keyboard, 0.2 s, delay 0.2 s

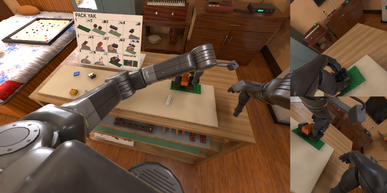R 342 422 276, 0 100 0, 24 0 97, 96, tips 15 -12 123, 21 106 124, 4 106 125, -13 107 122, -28 104 102. L 227 449 431, 2 100 0, -29 0 -96, 26, tips 15 -26 124, 24 -67 125, 6 -67 125, -10 -43 56, -22 -41 51. Base. Head 28 50. Camera 533, -3 81 59, 100 4 0

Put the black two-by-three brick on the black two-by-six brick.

L> a1 w2 q1 j1 x15
